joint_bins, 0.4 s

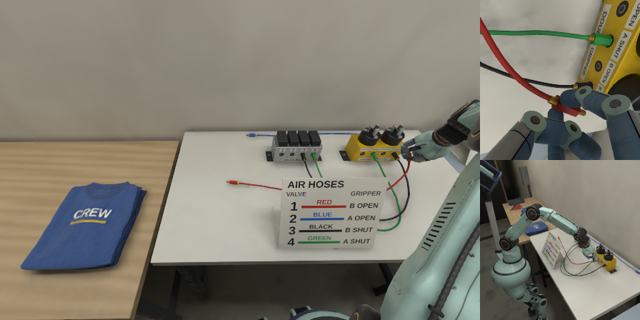R joints 54 38 80 21 39 -36, 405 -523 127, 30 -19 -93, 80 -49 36, 19, tips 0 28 100, 12 2 142, -12 1 142. Torso joints 281. Base. Camera 49 193 670, 66 -15 -74, -22 -98 0

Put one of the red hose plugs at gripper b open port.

123 156 98 132 148 78 7 128 128 128 128 128 128 128 128 128 128 128 128 128
